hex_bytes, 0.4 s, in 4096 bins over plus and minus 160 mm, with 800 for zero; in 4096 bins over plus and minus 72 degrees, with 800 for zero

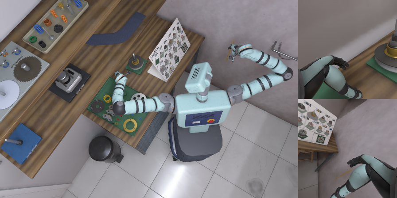R 470 1256 783, 0 100 0, -9 0 100, 81, tips 13 -10 103, 18 89 104, 3 89 105. L -341 1461 754, 21 93 29, 80 0 -60, 70, tips 13 2 104, 20 -81 105, 5 -80 105. Base. Camera 2351, -8 93 35, 100 8 0

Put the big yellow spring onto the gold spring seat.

80080080080080080000080080080080080080080080080036081367E7F68057FE216800800800800800800800800800800800800
